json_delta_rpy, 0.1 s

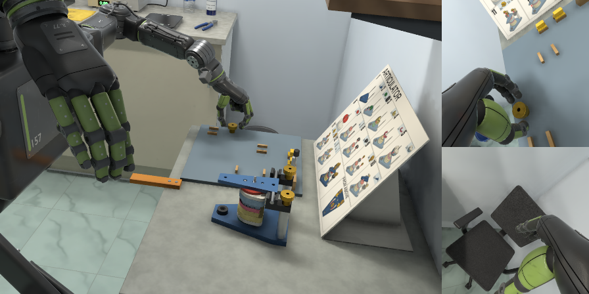R 356 -308 380, 0 0 -100, 86 -51 0, 96, tips 15 -12 123, 21 106 124, 4 106 125, -13 107 122, -28 104 102. L 388 468 40, 0 0 -100, -98 -22 0, 37, tips 15 -21 124, 24 -72 125, 6 -73 125, -10 -40 66, -21 -39 60. Base. Camera 583 -726 645, -16 85 -49, 97 22 7

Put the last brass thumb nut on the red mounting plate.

{"left": {"position": {"x": 0.4, "y": 0.0, "z": -0.8}, "grip": 0.15, "thumb": {"thumb_x": 0.0, "thumb_y": -3.0, "thumb_z": 0.0}, "index": {"index_x": 0.0, "index_y": 3.6, "index_z": 0.0}, "middle": {"middle_x": 0.0, "middle_y": 3.0, "middle_z": 0.0}}}
